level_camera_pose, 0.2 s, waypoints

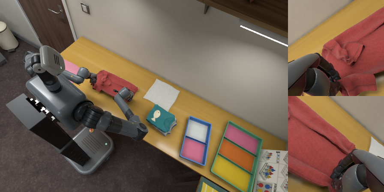R -11 1259 686, -11 97 -20, 47 23 85, 0, tips 17 45 120, 24 57 124, 6 55 124, -13 51 121. L -309 1225 811, -7 97 -21, -29 -23 -93, 0, tips 17 -48 119, 25 -60 125, 6 -58 124, -13 -53 121. Base. Camera 2115, 10 86 50, 99 -11 0
R497815421489597480547523585000t500500500i500500500m500500500r500500500 L423806453493597479471477407000t500500500i500500500m500500500r500500500 B500500500

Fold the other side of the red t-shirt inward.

R498814423484595472546532583000t505526485i498481491m500490495r500501500 L425804457488595470466468412000t504477487i498522490m500510496
